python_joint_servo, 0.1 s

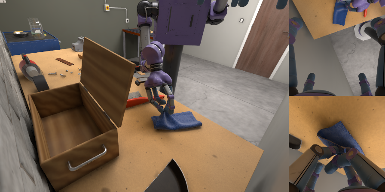R joints 18 -4 106 45 -115 -69, 668 -188 64, 50 18 -85, -34 94 0, 1, tips 0 -7 177, -23 0 138, 0 14 180, -72 0 179. L joints 116 -20 2 79 -158 156, 685 -7 500, 0 0 -100, -44 -90 0, 195, tips 0 110 179, 110 0 179, 0 -110 179, -110 0 179. Camera 1196 -324 478, -84 7 -54, 5 100 5
right.servo_j([0.319, -0.074, 1.848, 0.777, -2.010, -1.204])
right.gripper.move(0.001)
right.move_thumb(0.000, -0.007, 0.177)
right.move_index(-0.023, 0.000, 0.138)
right.move_middle(0.000, 0.014, 0.180)
right.move_ring(-0.072, 0.000, 0.179)
left.servo_j([2.022, -0.351, 0.040, 1.373, -2.763, 2.716])
left.gripper.move(0.195)
left.move_thumb(0.000, 0.110, 0.179)
left.move_index(0.110, 0.000, 0.179)
left.move_middle(0.000, -0.110, 0.179)
left.move_ring(-0.110, 0.000, 0.179)

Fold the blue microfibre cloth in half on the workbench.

right.gripper.move(0.000)
right.move_thumb(0.000, -0.003, 0.175)
right.move_index(-0.023, 0.000, 0.137)
right.move_middle(0.000, 0.003, 0.174)
